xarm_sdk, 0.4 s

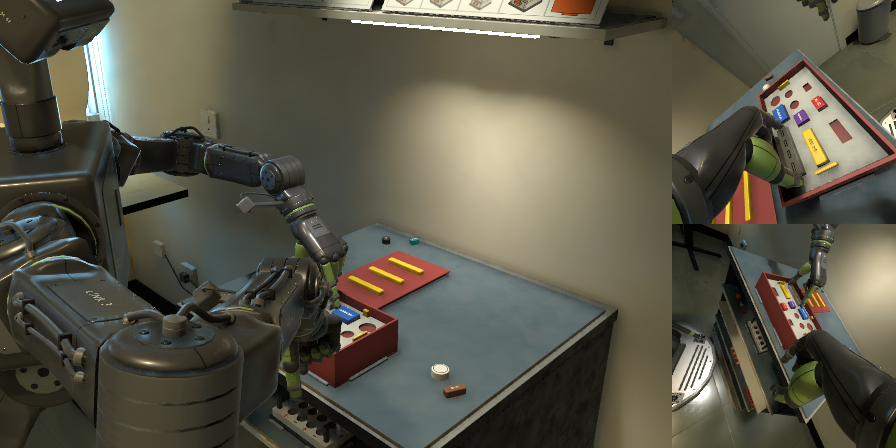R 322 -144 105, 1 0 -100, 37 93 0, 24, tips 15 20 124, 15 74 125, 7 44 74, -10 40 66, -22 39 60. L 411 149 69, 0 -1 -100, -50 86 -1, 57, tips 15 1 125, 15 -95 127, 6 -45 63, -10 -43 56, -22 -42 51. Base. Camera 202 -884 640, 21 90 -38, 97 -24 -2
right.set_servo_cartesian([322.0, -143.9, 104.7, 179.8, 0.2, 158.5])
right.set_gripper_position(213)
right.move_thumb(15.0, 19.6, 124.3)
right.move_index(15.1, 73.6, 125.3)
right.move_middle(6.7, 43.7, 73.7)
right.move_ring(-9.8, 39.8, 65.8)
right.move_little(-21.7, 39.3, 59.5)
left.set_servo_cartesian([410.5, 149.0, 68.6, -179.5, -0.5, -149.7])
left.set_gripper_position(501)
left.move_thumb(14.9, 1.2, 125.5)
left.move_index(15.4, -95.4, 126.8)
left.move_middle(6.4, -45.3, 63.1)
left.move_ring(-10.1, -43.4, 55.7)
left.move_little(-21.9, -41.6, 50.8)
base.move(0.0, 0.0, 0.0)

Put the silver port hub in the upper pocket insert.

right.set_servo_cartesian([322.1, -143.8, 104.7, 179.7, 0.2, 158.5])
right.set_gripper_position(208)
right.move_thumb(15.1, 18.9, 124.3)
right.move_index(15.1, 73.7, 125.2)
right.move_middle(6.6, 43.7, 73.8)
right.move_ring(-9.9, 39.8, 65.8)
right.move_little(-21.2, 39.3, 58.9)
left.set_servo_cartesian([409.8, 150.6, 69.2, -179.5, -0.5, -149.7])
left.set_gripper_position(364)
left.move_thumb(16.8, -8.8, 126.5)
left.move_index(15.4, -87.1, 128.4)
left.move_middle(6.5, -44.5, 63.8)
left.move_ring(-10.3, -43.7, 55.4)
left.move_little(-21.5, -41.6, 50.8)
